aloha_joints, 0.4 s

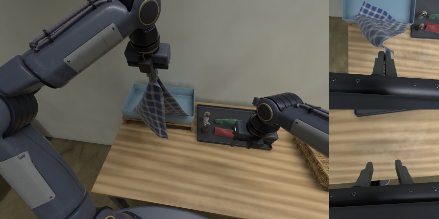R joints -35 -2 -22 115 -25 63 23, 372 -221 262, 18 0 -98, -3 -100 0, 46. L joints 7 22 64 72 -47 99 43, 451 105 461, 34 -1 -94, -4 -100 0, 2. Torso joints 569. Base. Head 8 45. Camera 52 11 725, 70 10 -71, 14 -99 0
[0.129, 0.383, 1.124, 1.257, -0.828, 1.729, 0.749, 0.02, -0.609, -0.030, -0.388, 2.003, -0.439, 1.101, 0.403, 0.41, 0.569, 0.000, 0.000, 0.000, 0.141, 0.786]

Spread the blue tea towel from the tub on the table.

[0.125, 0.378, 1.122, 1.261, -0.831, 1.727, 0.761, 0.00, -0.609, -0.031, -0.388, 2.004, -0.439, 1.101, 0.403, 0.41, 0.569, 0.000, 0.000, 0.000, 0.140, 0.786]
